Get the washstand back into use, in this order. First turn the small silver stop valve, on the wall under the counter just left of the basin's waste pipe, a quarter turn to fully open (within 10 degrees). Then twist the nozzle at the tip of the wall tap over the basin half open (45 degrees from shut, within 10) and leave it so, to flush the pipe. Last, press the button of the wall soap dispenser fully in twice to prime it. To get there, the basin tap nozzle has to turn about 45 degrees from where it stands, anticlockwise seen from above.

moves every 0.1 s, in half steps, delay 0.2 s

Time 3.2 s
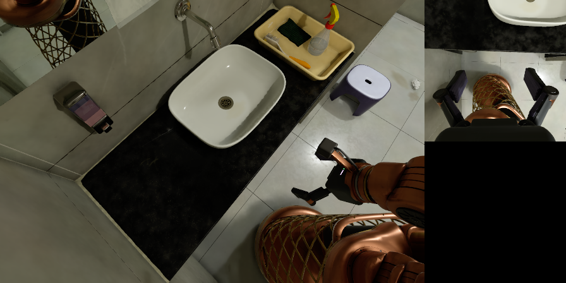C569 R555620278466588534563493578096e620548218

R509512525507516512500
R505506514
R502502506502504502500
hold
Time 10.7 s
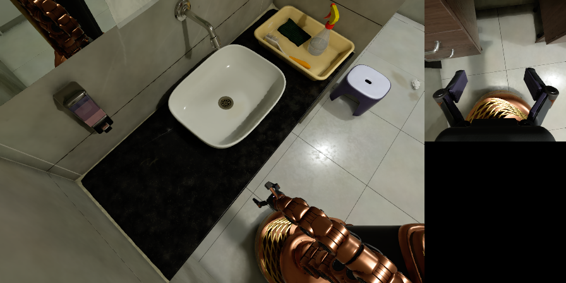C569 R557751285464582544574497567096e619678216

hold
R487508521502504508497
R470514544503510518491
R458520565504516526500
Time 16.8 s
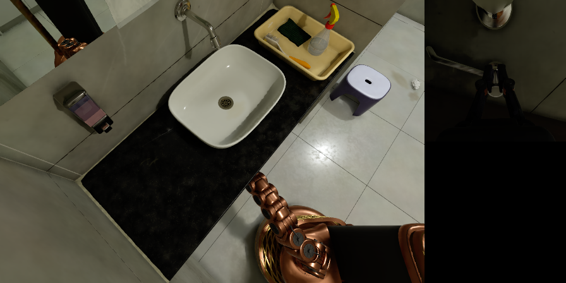C569 R470766386429498570529590532010e550752296

R496494494529500474500
R496494494531500474500
R496496494531500474500
R496496494529500474500
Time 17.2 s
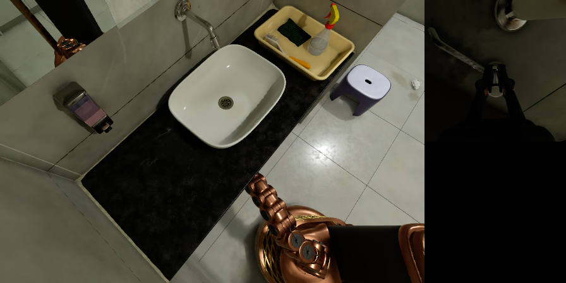C569 R470764386428496570543576549010e550752294

R496496494529500474500
R496498494529500474500
R496498494529500474500
R496500494528500472500
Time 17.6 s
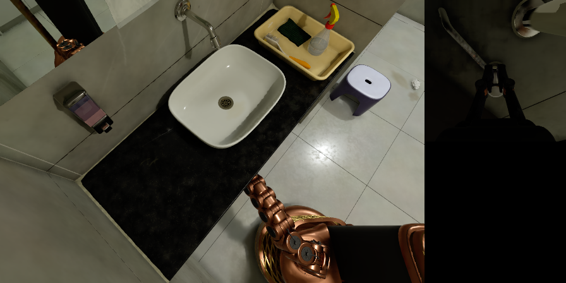C569 R469762384427495569555555563010e549754293

R496500494528500472500e493514490
R496500494528500472500
R496502492529500474500
R496502494525500477500
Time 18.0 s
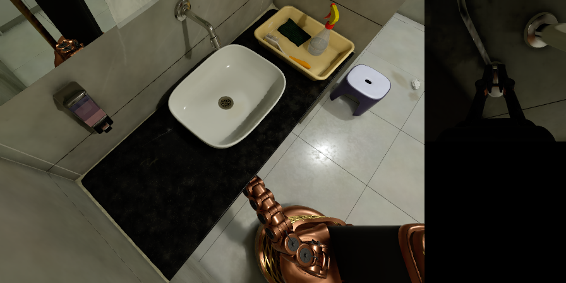C569 R467761383426494567563531571010e547756291

R498502496523500479500
R500504498517500483500
R500504500511500489500
hold
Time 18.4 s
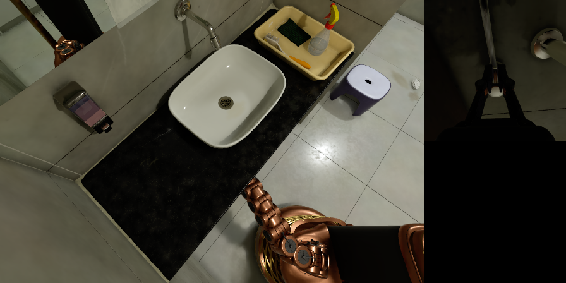C569 R466761381425493566566507575010e546758289

R502504502
hold
hold
R500500500500500500500
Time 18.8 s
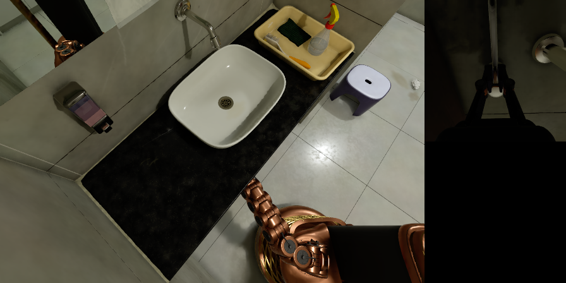C569 R466761381425493566566500575010e546759289

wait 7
R500500500500500500515
hold
hold
hold
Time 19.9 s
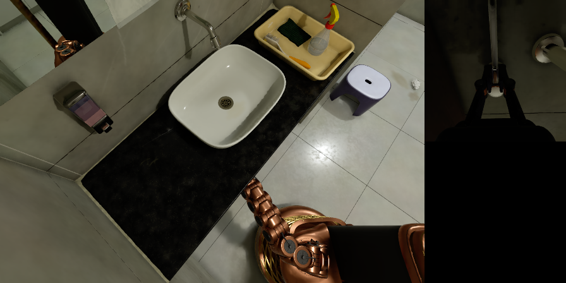C569 R466761381425493566566500575013e546759289

hold
hold
R504500496500500498500
R523500483498502494500
R540500470496502492504
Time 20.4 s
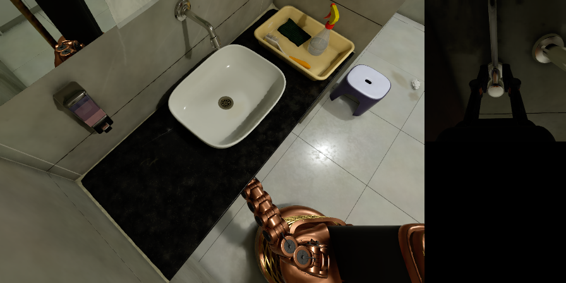C569 R466761381425493566566500575025e546759289

R544502467494500494500
R536504468494498494500
R534504470494498494500
R534502470496498494500
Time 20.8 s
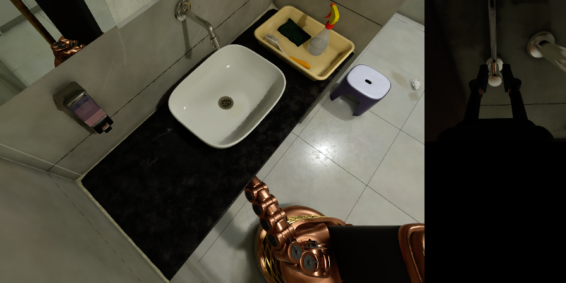C569 R472761376425497566566500575028e552752285

R532504472496498494500e562462504
R530504472496498494500e567458518
R530500472496496496500e574460524
R532498472496496496500e572464524
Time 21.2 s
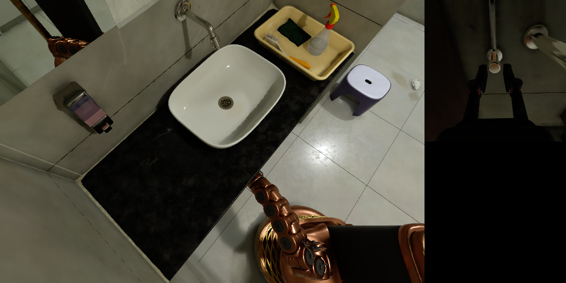C569 R480762370425502566566500575029e563746282

R532498472496496496500e569468520
R540500466496494496500e579472519
R554500457496494494500e593468521
R563502450494492494500e601470514
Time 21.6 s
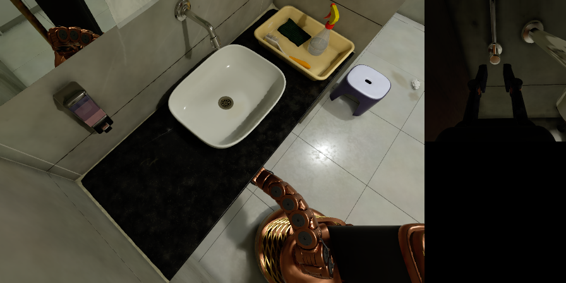C569 R486763364424506565565501576029e577740285

R567500446494492492500
R569500444494494492500
R571496440492494492500
R573496442489496491500
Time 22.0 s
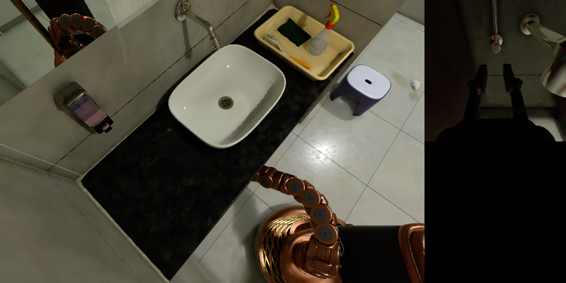C569 R497763354423511563564501577029e595734288

R575492444489498491500
R583492441487502489500
R589492441485504485500
R591490441483508483500
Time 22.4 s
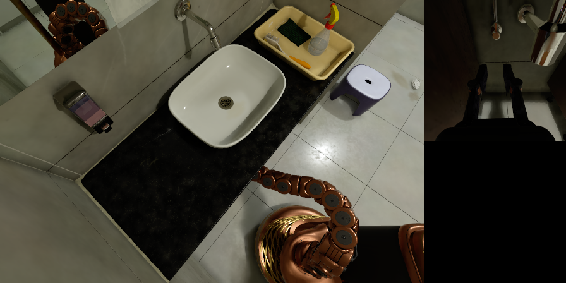C569 R513762341424519562563502578029e611723284

R593490443481510483500
R595484444481514481500
R595484444479516481504
R595480444479516479500
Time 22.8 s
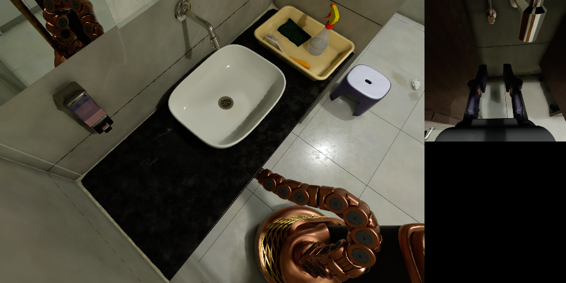C569 R531760328430533563567504574029e622706268

R593476443477516479512
R586476435477514479500
R580474431477510479521
R568474432477506479500
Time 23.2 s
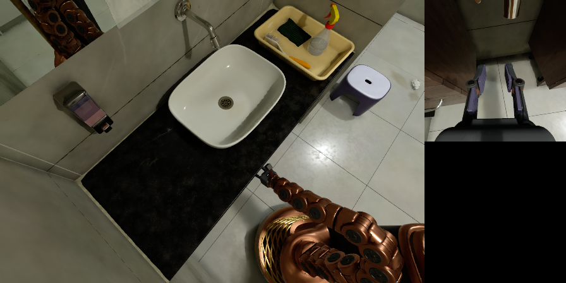C569 R551756316442550564575504566036e623689242

R553476439479504481516
R535478454485502487500
R522486471489500491500
R511496487492500494500
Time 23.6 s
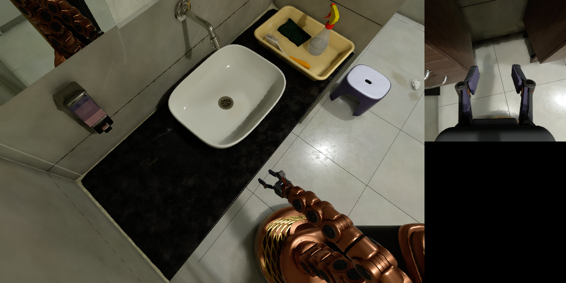C569 R565750302452566558579503561062e622681219

R504500498
hold
hold
hold
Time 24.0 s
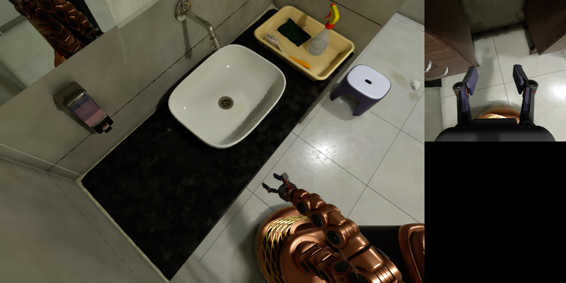C569 R567749298455571555579503561063e622680214

R500496500
R500490500e504492500
R500482500e504484500
R500476500e502476500
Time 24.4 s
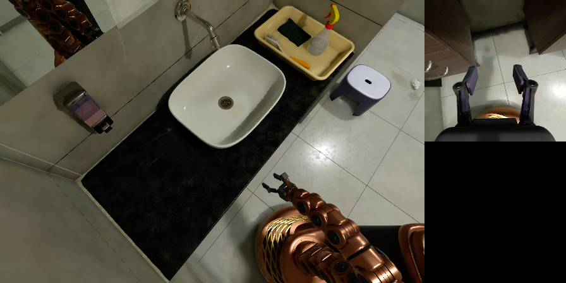C569 R567748298455571555579503561063e621680214

R500470500e500470500
R500464500e500464500
R500458500e500460498
R500452500e500456496
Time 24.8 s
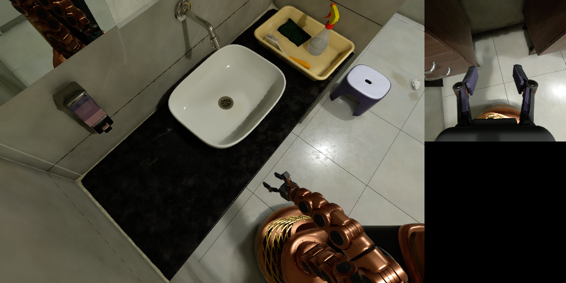C569 R567743298455571555579503561063e622675214

R500448502e500454496
R500450502e500456498
R500456500e500458500
R500460500e500458500
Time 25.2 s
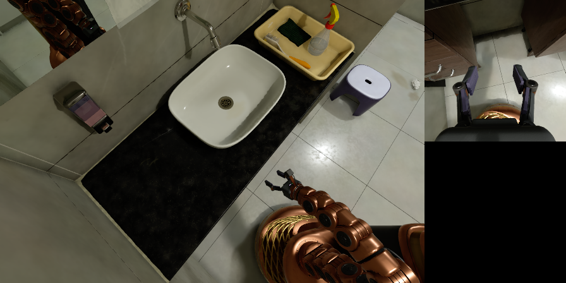C569 R568732298455571555579503561063e622666214

R500458500e500456500
R500456500e500456500
R498454500e502456500
R498458500e500458500
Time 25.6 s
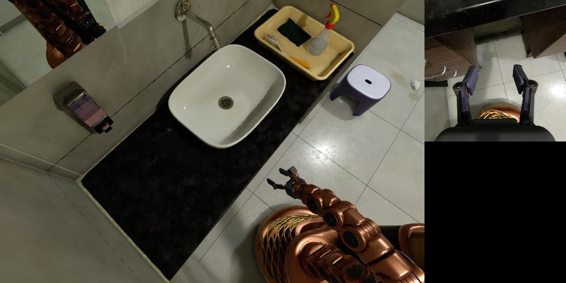C569 R568723298455571555579503561063e622658214

R500462500e500460500
R500462500e500460500
R500456500e500458500
R500456500e500458498
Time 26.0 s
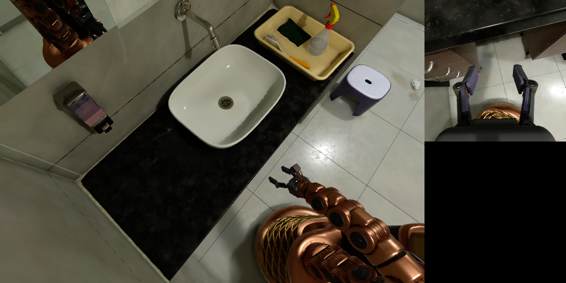C569 R567715298455571555579503561063e622649214

R500458500e500458500
R500460500e500458500
R500460500e500458500
R500460500e502458500
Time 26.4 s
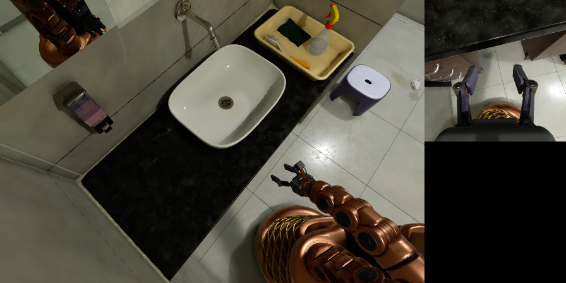C569 R567706298455571555579503561063e622640214

R500456500e502456500
R500454500e500456500
R500456500e500458500
R500460500e500460500
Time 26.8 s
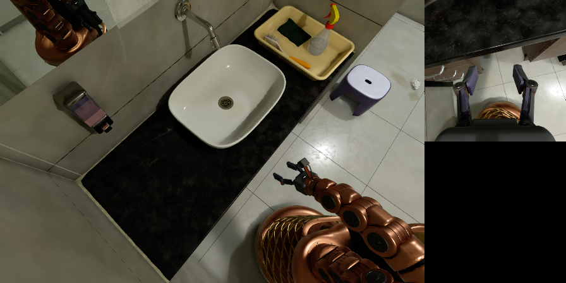C569 R567697298455571555579503561063e622631214

R500460500e500460500
R500460500e500460500
R500460500e500460500
R500460500e500460500
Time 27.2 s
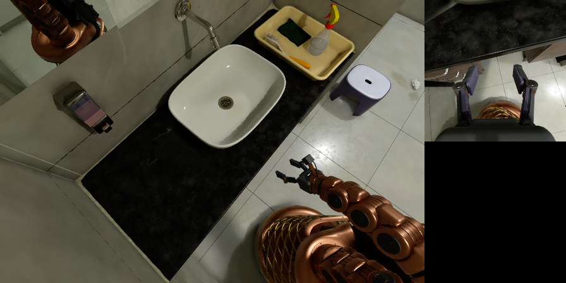C569 R568688298455571555579503561063e622622214

R500460500e500460500
R500460500e500460500
R500458500e500460500
R500460500e500460500
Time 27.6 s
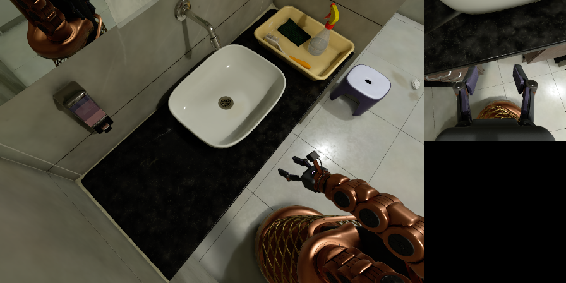C569 R568680298455571555579503561063e622614214

R500464500e500460502
R500460500e500458500
R500458500e500458500
R500456502e500458500
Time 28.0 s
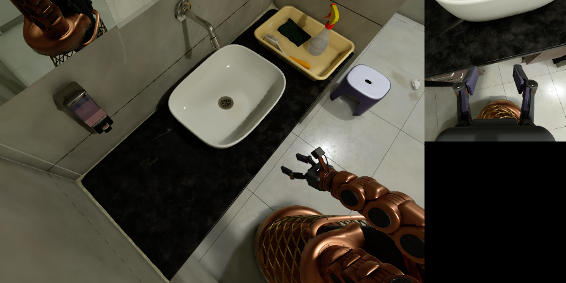C569 R568672298455571555579503561063e622606214

R498460502e500458500
R500458500e500458500
R500458500e500458498
R500456500e500458498
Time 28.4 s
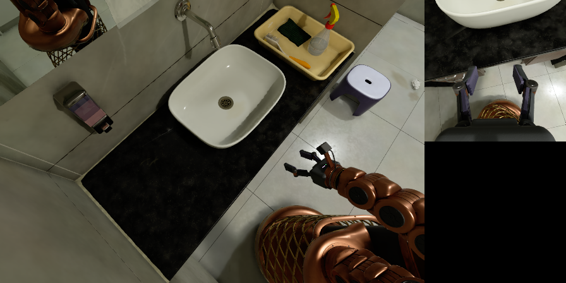C569 R567663298455571555579503561063e622597214

R500460500e500458500
R500462500e500458502
R500466500e500460504
R500472500e500466504
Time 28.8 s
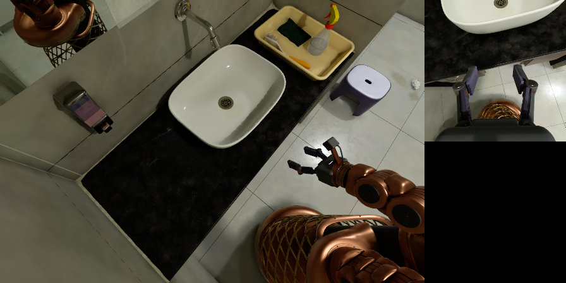C569 R568654298455571555579503561063e622588214

R500480500e500476502
R500488500e500486500
R500494500
hold
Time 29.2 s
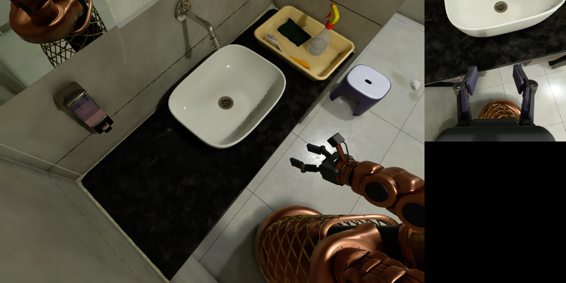C569 R568649298455571555579503561063e622581215

R500498500
hold
hold
R483498521506500502500
R467496546514500501500
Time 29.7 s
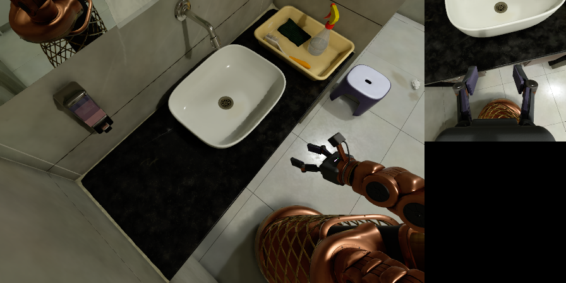C569 R568649298455571555579503561063e622580214

R448496569520500503500
R439494580524500505500
R433490588526500506500
R433486590529500508500
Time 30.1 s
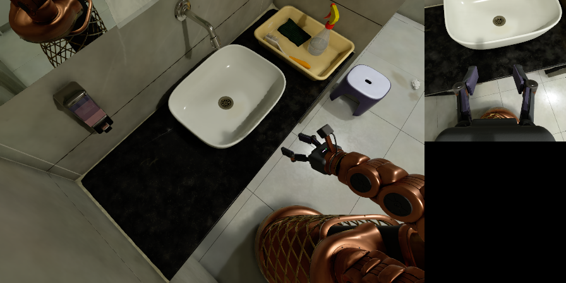C569 R560648308454565561579498561063e617581221

R435484592531500510500
R437486590529500510500
R439482592529498514500
R439480592531498516500
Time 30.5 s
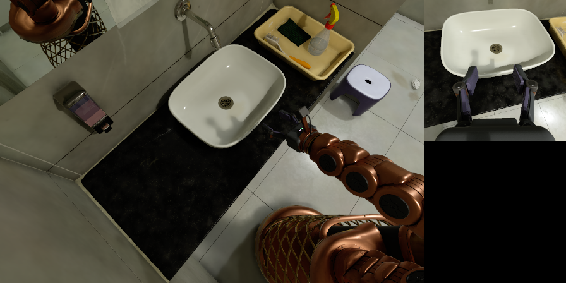C569 R546646327451550572579490560063e607584236

R439476592531498518500
R439476592531496520500
R443474593531496520500
R443474591531496522500
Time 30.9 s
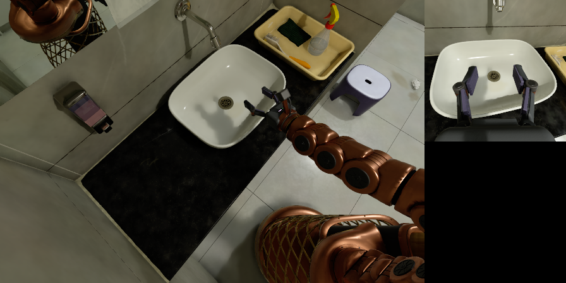C569 R533641346446530579580487559063e601591254

R443476589529496522500
R445476589527496520500
R447480585525498517500
R450480579521498515500
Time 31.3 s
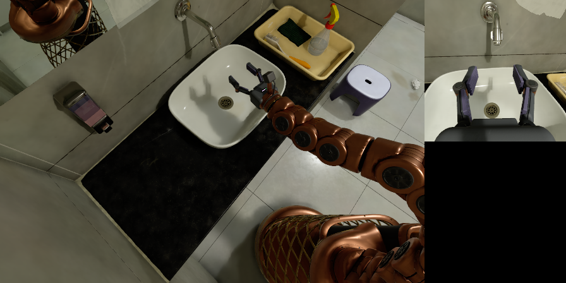C569 R521636366441507581580487559063e598603276

R452486571515500511500
R458492563508500506500
R465494546
R478498531
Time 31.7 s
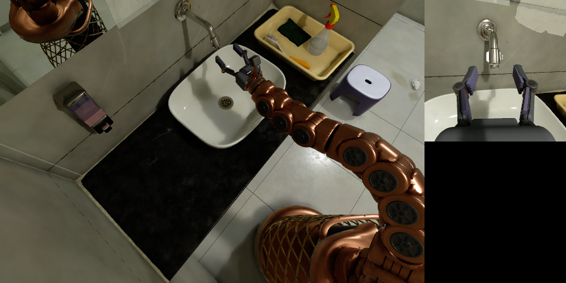C569 R510632382440493580580487559063e588616289

R489496515
R496500504
hold
hold
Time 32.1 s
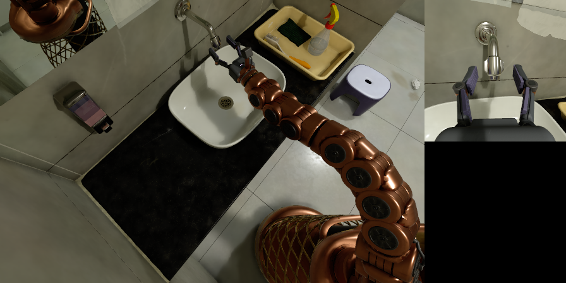C569 R506631388440491579580486559063e581620293

R498500500
R492500508500500500491
R481498523
R476498529500500500484
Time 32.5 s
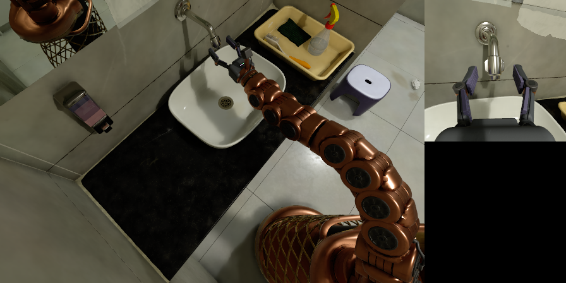C569 R506632388440491580580487559063e580620293

R479494525
R487500515
hold
hold
